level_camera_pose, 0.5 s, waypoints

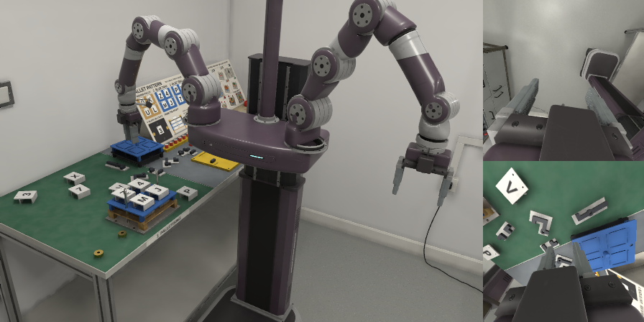R -427 661 1567, 3 100 1, -71 1 71, 36. L 458 493 884, 0 100 0, -88 0 48, 94. Base. Camera 817, 2 43 90, 100 -4 0
R393665642503600501429501571036 L614623471500600500412500548094 B500500500

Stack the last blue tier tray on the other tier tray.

R389671678500600500418500557036
